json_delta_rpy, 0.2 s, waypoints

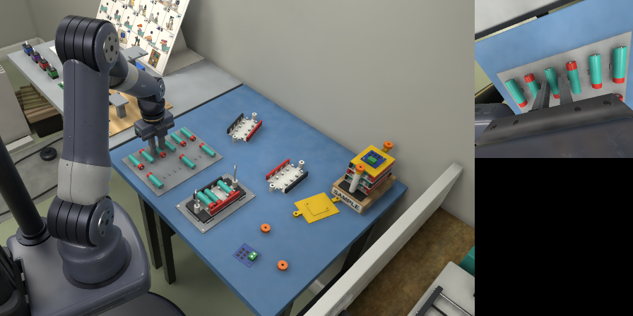R 331 291 20, 0 0 -100, 97 24 0, 19. Base. Camera 72 -612 878, 38 61 -70, 87 -49 4

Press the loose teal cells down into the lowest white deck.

{"arm": {"position": {"x": 0.3, "y": 0.2, "z": 0.1}, "rotation": {"roll": 0.1, "pitch": -0.1, "yaw": 0.0}, "grip": 0.00}, "base": {"forward": 0.2, "left": -0.2, "turn_left": 0.0}}
